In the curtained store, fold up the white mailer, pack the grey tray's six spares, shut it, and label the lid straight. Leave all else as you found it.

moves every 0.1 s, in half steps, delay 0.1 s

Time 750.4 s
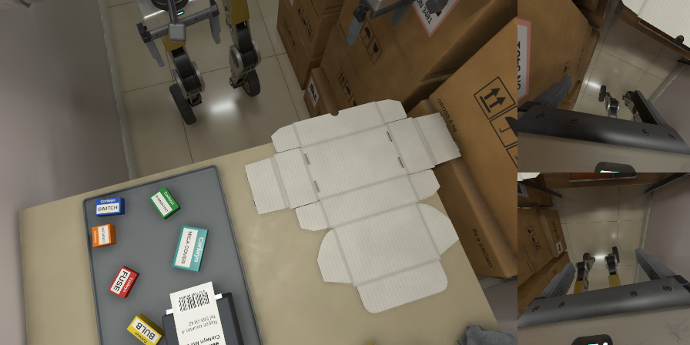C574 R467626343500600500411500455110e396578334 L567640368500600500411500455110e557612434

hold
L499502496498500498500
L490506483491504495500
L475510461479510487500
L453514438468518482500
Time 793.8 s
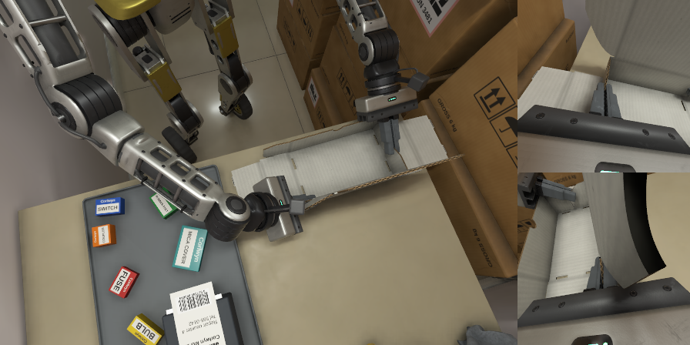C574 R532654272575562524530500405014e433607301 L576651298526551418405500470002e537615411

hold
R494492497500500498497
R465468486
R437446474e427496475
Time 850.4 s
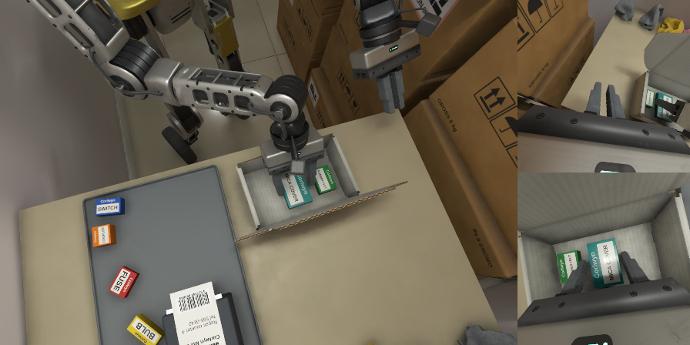C574 R523652279517587453406500467061e445618326 L569629313537564433413500452011e542612419

R487408494500502500500
R459436487500510502500
R428466477500518502500
R405486472500522500500
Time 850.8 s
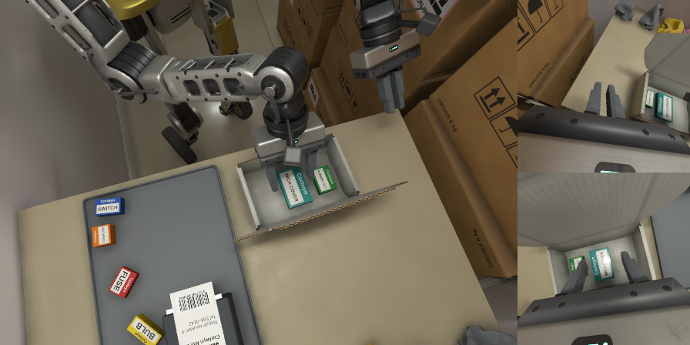C574 R517635277514587452404500471061e446616323 L569629313537564433413500452011e542612419

R397492471500524500500e439522488
R395496471500524502500
R397496471500524502500
R395496469500524500500
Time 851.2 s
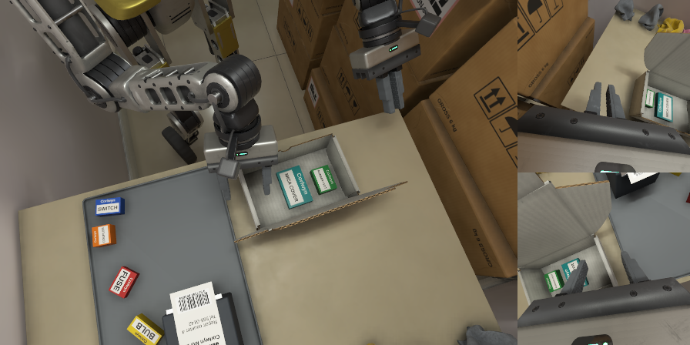C574 R495634271506587450401500488061e434620321 L569629313537564433413500452011e542612419

R395496465500524500500
R400498460500524502500
R407500454500524502500
R414500445500522500500
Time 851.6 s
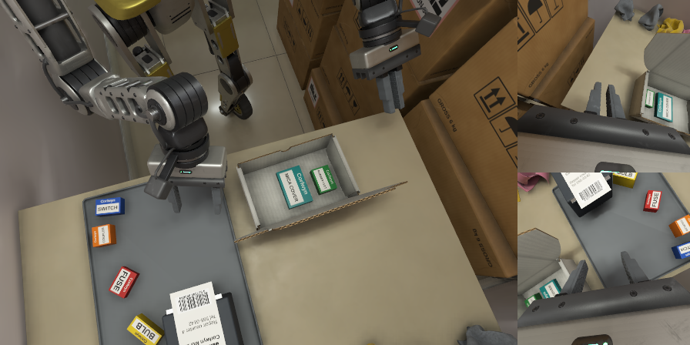C574 R473633263497587450400500505061e422623320 L569629313537564433413500452011e542612419

R421500436500522500500e464490478
R424502430500524502500
R426500428500524500500
R424500430500522500500
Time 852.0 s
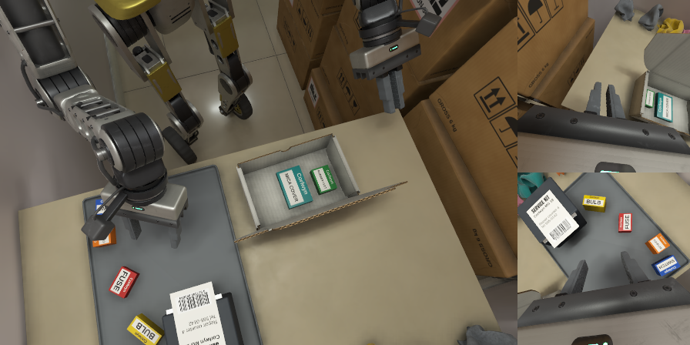C574 R456633249489587452403500522061e414621316 L569629313537564433413500452011e542612419

R422500430500522500500
R424502430500522500500
R429502435498522502500
R456502460498514502500
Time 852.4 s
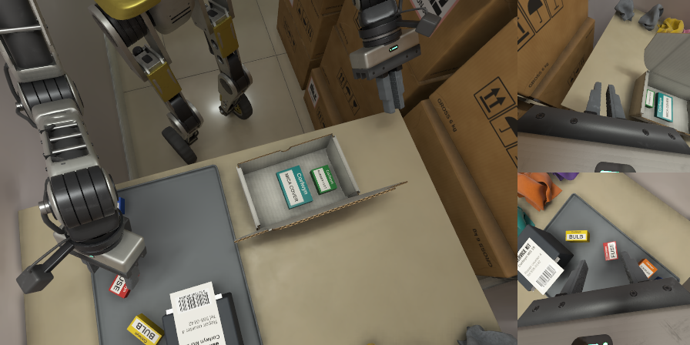C574 R439633234481587454408500538061e410618310 L569629313537564433413500452011e542612419

R486500486
hold
hold
R500540502
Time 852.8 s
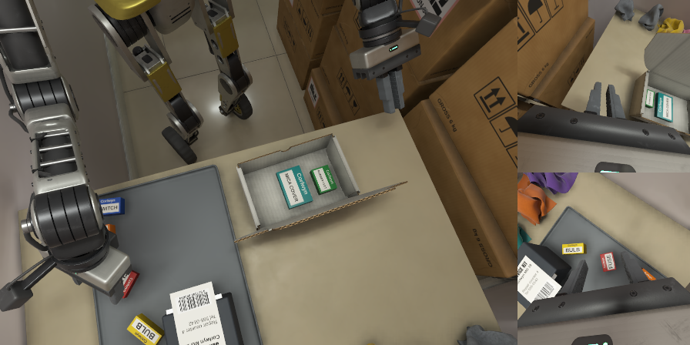C574 R436633230479587455409500542061e410616308 L569629313537564433413500452011e542612419

R498582504
R498600502e486518529
R500592500
R500566500
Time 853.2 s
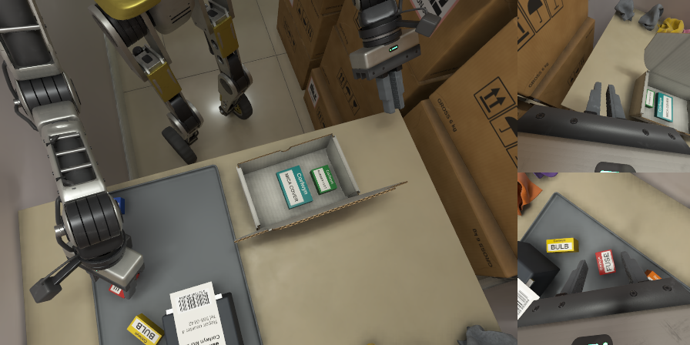C574 R435650230478587455409499542061e408619313 L569629313537564433413500452011e542612419

R502538502
R500516502
hold
hold
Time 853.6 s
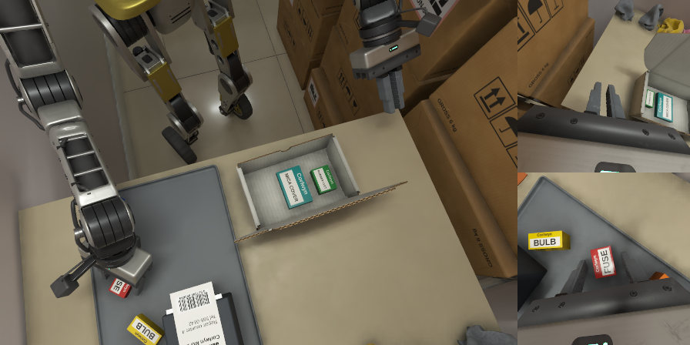C574 R435657231479587455409499542061e408621315 L569629313537564433413500452011e542612419

R502498498500500498467
hold
R500500500
hold
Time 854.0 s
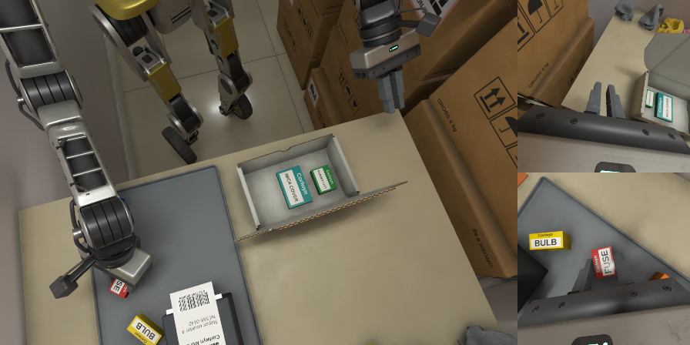C574 R435657230479587455409500542035e408621315 L569629313537564433413500452011e542612419

R500492500
R500454500
R498412498500500500504
R498394500
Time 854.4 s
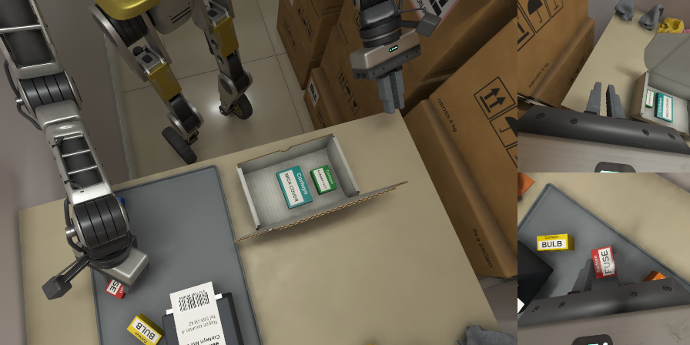C574 R435650230480587455409500542035e408620314 L569629313537564433413500452011e542612419

R501400504500498502500
R520424519500492502500
R540450535500486500500
R560476556502480500500
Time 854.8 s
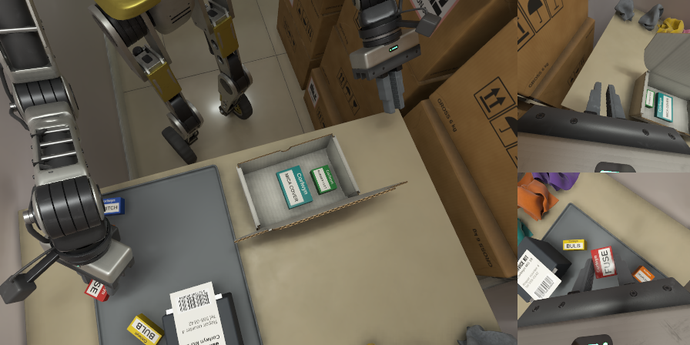C574 R438632233481586453407500538035e409617309 L569629313537564433413500452011e542612419

R574494570502476500500e511514522
R580506574500474500500
R578508574500474500500
R578508572500474500500
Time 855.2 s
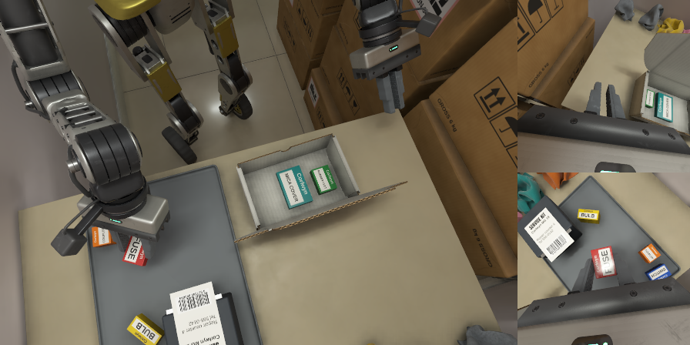C574 R454630248489587451402500521035e412620313 L569629313537564433413500451011e542612419

R578508570500474500500
R583508563502472500500
R588508555502472500500
R593512544500474498500
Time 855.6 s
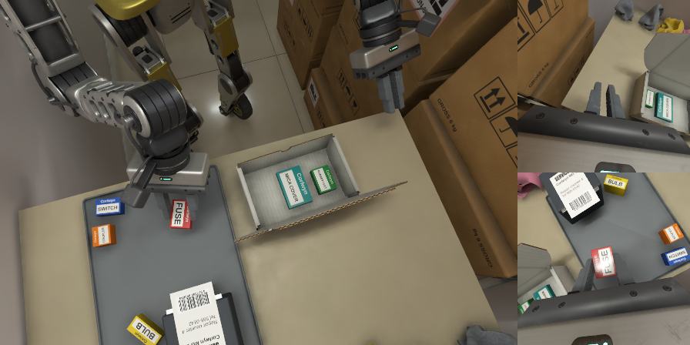C574 R471632262499587450400499501035e417623319 L569629313537564433413500451011e542612419

R596518536500474498500
R601518530500472500500
R605518529500472500500e549488496
R605516527500472498500
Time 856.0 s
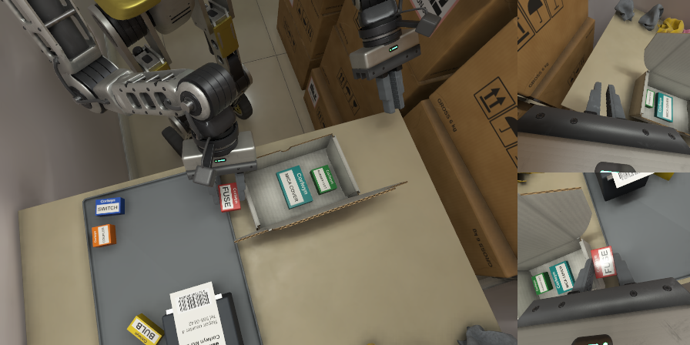C574 R492635270509587451402499481035e427622321 L569629313537564433413500451011e542612419

R596514522500474498500
R561508513500484498500
hold
R500500500
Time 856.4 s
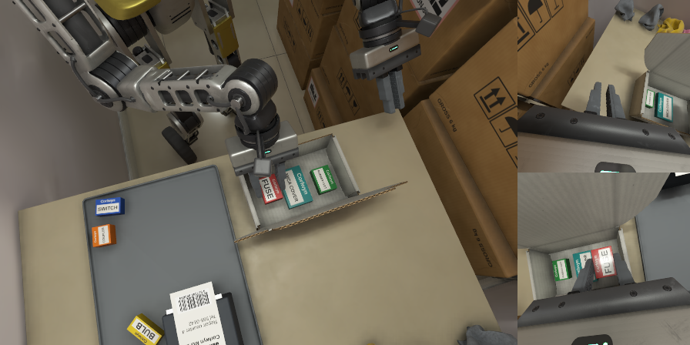C574 R509638274516587453406500467035e436619321 L569629313537564433413500451011e542612419

hold
hold
hold
R500534502
R501570504
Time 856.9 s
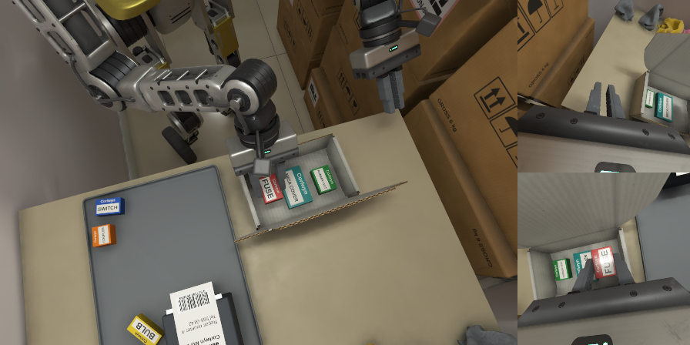C574 R508638274517587453406500467035e436619321 L569629313537564433413500452011e542612419

R501584506
R501576504
R502556502
R500534500
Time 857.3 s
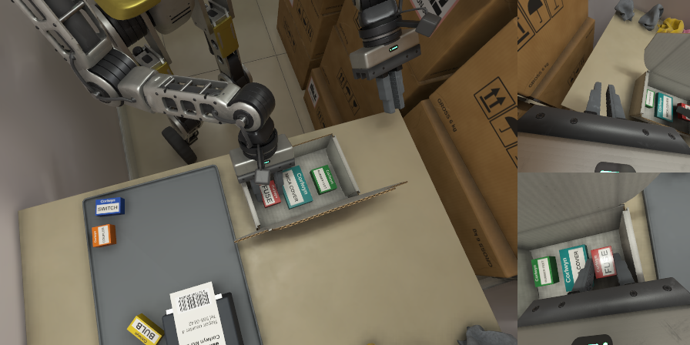C574 R509655275516587453406500467035e433622324 L569629313537564433413500452011e542612419

R500514500
R498506500500500500514
R498508500502500502506
hold
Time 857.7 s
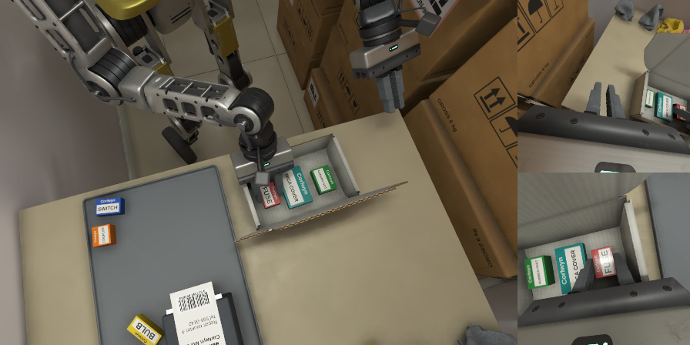C574 R509657275517586452406500467035e433622325 L569629313537564433413500452011e542612419

hold
hold
hold
hold
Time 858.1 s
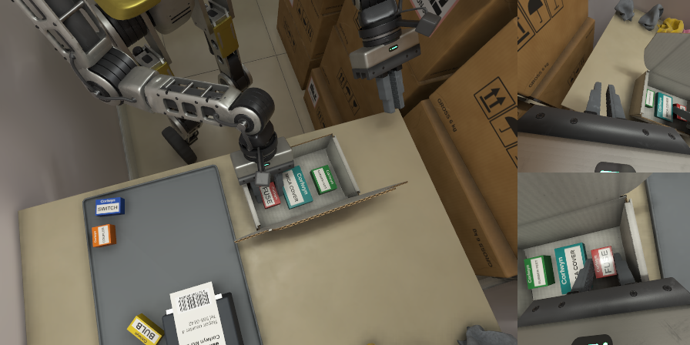C574 R509658275516587453406500467041e433622325 L569629313537564433413500452011e542612419

hold
R500490500
R502452500
R502414500
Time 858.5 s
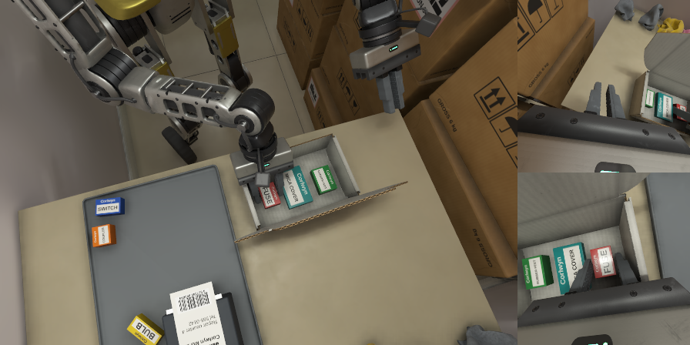C574 R508657275516587453406499467041e433622325 L569629313537564433413500452011e542612419

R494398501500500500504
R480408502500500500513e503490476
R447438502500504500500
R417468504500508500512
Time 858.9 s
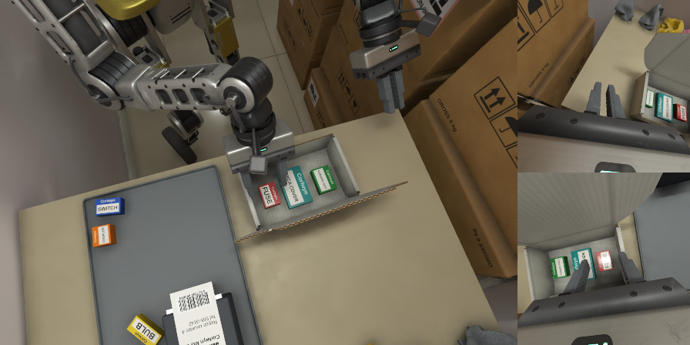C574 R506637275517587453406500467054e435620322 L569629313537564433413500452011e542612419

R397486503500508500500
R387492502500508500512
R383494502500510502500
R383496500500510502500
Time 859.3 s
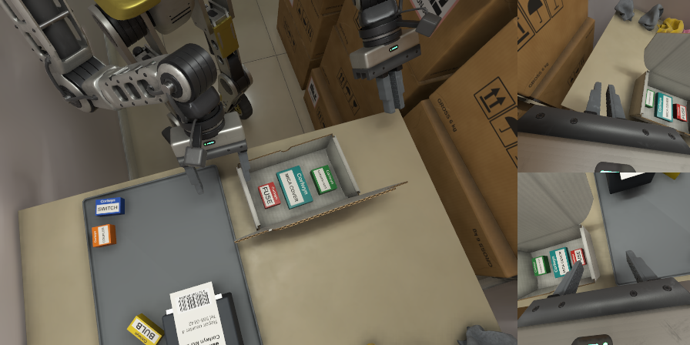C574 R483633276514587452404501473078e421624322 L569629313537564433413500452011e542612419

R388498496500508502500
R388502490500508502500
R389502482500510500500
R388502478500510500500
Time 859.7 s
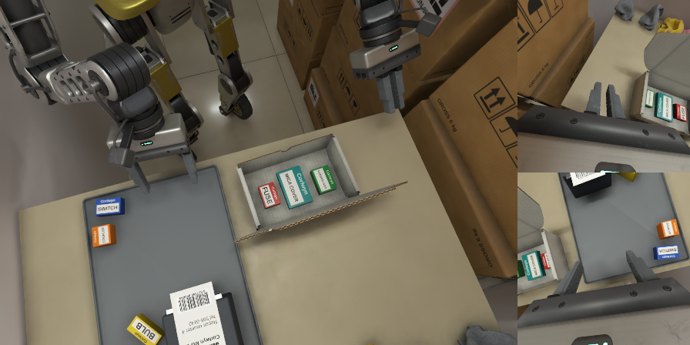C574 R459633275511587451402500479078e402625327 L569629313537564433413500452011e542612419

R388500478500510502500
R388500480500508502500e415476534
R387500482500508500500
R395498485500508500500
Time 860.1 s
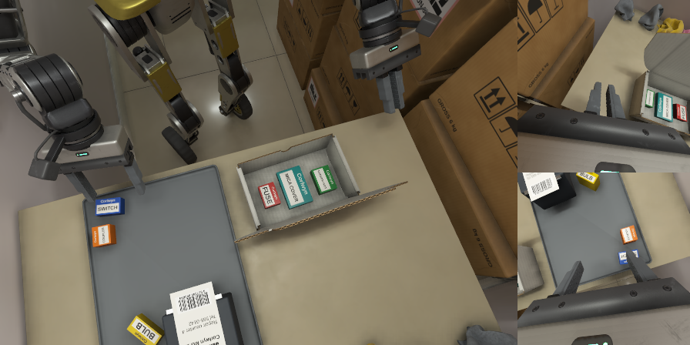C574 R435633270508587450401500485078e383622333 L569629313537564433413500452011e542612419

R434498492500506502500
hold
hold
hold
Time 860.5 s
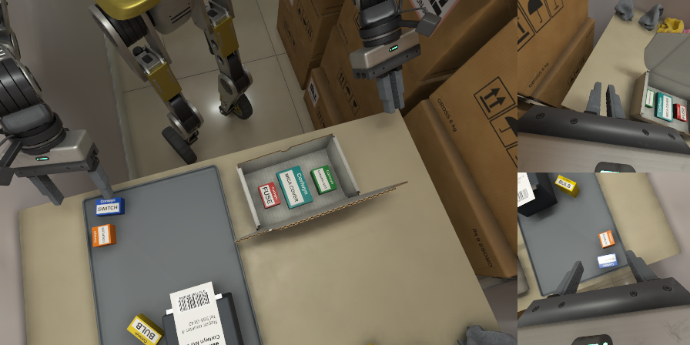C574 R424632268506587450401500488078e374618340 L569629313537564433413500452011e542612419

R500542500
R502584502
R502604502
R502598500
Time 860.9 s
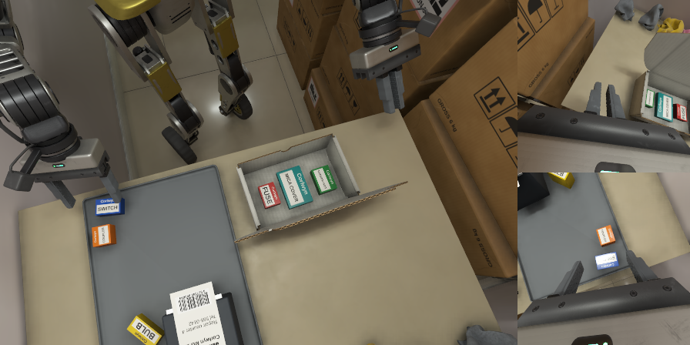C574 R424644269506587450401500488078e374619344 L569629313537564433413500452011e542612419

R502572498
R502540500
R502516500
hold
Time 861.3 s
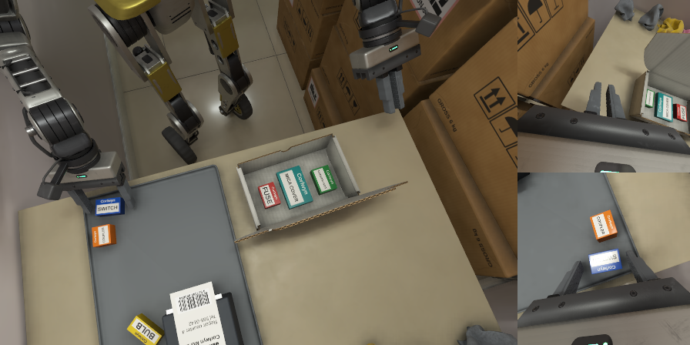C574 R424657268505587450401499488078e375620350 L569629313537564433413500452011e542612419

hold
R500500500502500500466
hold
hold
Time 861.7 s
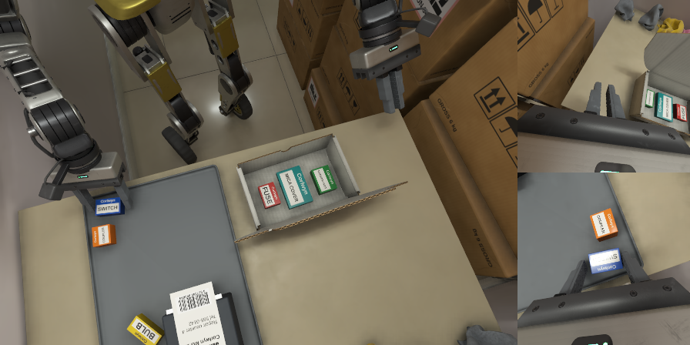C574 R425657268505587451401500488051e375620350 L569629313537564433413500452011e542612419

hold
R500494500
R500458498
R500418496500500500504
R500396498e495492455
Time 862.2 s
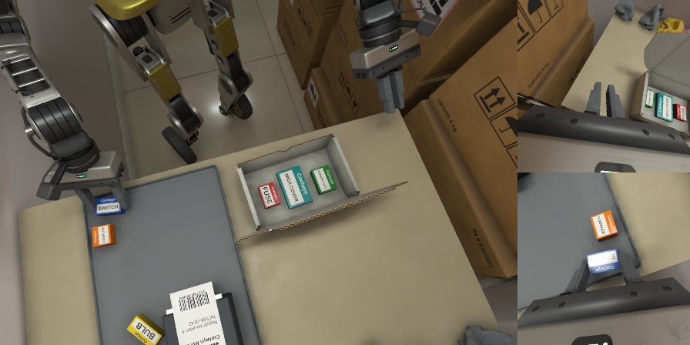C574 R425653268506587451401500488051e375620349 L569629313537564433413500452011e542612419

R506398501500500500500e501494446
R530422506
R557452509500498500500
R583480512500494500500
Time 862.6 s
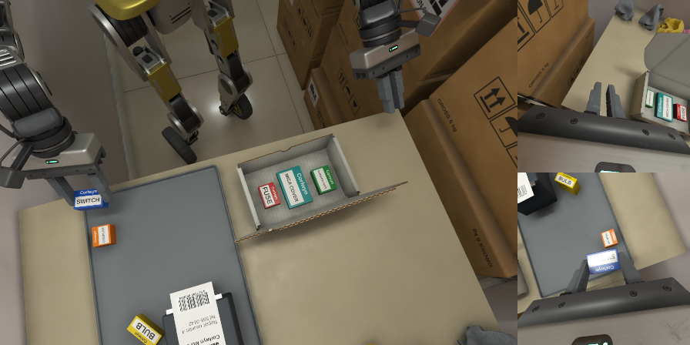C574 R427633269506587451401500488051e377619338 L569629313537564433413500451011e542612419

R597498516500492500500
R601508516500492500500
R603508517500494498500
R605506517500494498500
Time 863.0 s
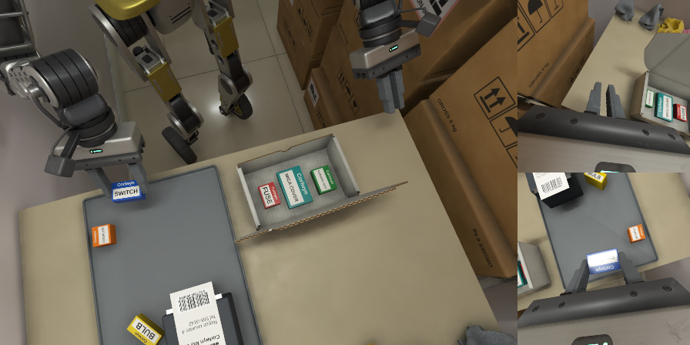C574 R447631272508587451401499483051e390623328 L569629313537564433413500451011e542612419

R607506517500492500500
R607506515500492500500
R605508511500492498500
R606510509500492498500
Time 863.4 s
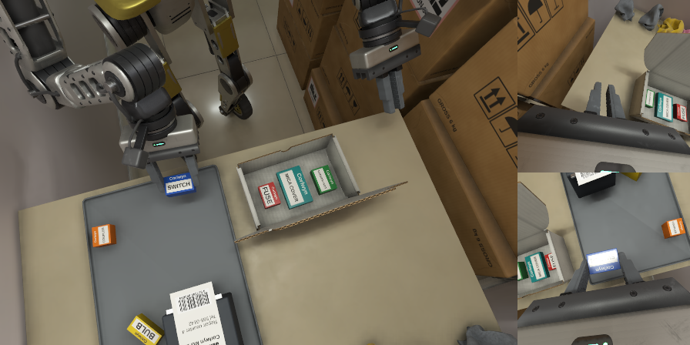C574 R469633275510587451402499479051e408625324 L569629313537564433413500451011e542612419

R608510505500492498500
R608510505500492500500
R606510505500492500500
R604512505500494498500
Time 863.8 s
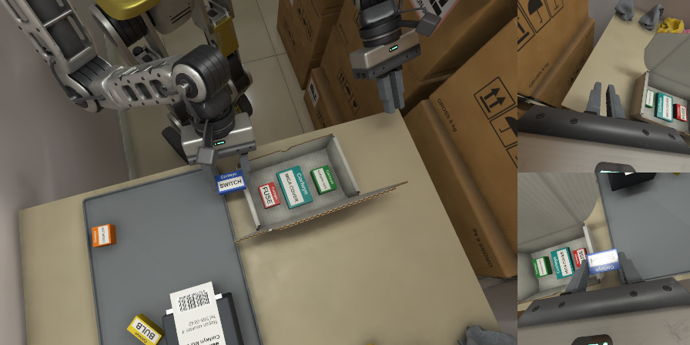C574 R493635277512587452404499474051e426623322 L569629313537564433413500451011e542612419

R604514503500494498500
R604512505500492498500
R598510508500492498500
R562508508
